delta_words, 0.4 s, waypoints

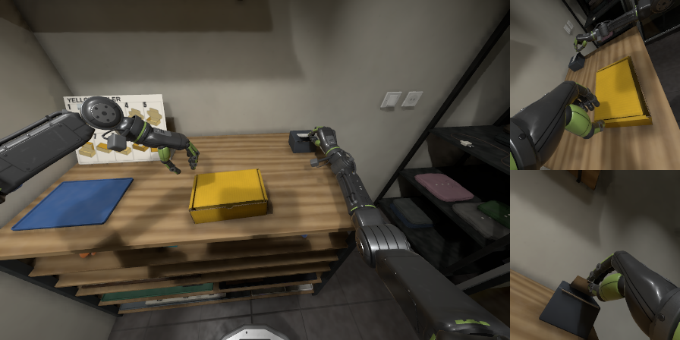R 261 382 696, -21 44 87, -5 -90 44, 0, tips 15 40 124, 24 51 125, 6 51 125, -10 41 57, -21 40 52. L -212 327 400, 8 100 4, -87 9 -48, 28, tips 15 -25 124, 21 -68 125, 4 -68 125, -13 -69 122, -28 -71 109. Base. Head 0 40. Camera 502, 0 64 76, 100 0 0

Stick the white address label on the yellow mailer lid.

R left 36 up 45 near 47 tipaway 0t501511496i498494498m500495497r500500499l500500500 L right 0t500500500i500500500m500501500r500500500l500500500 B500500500 E503501
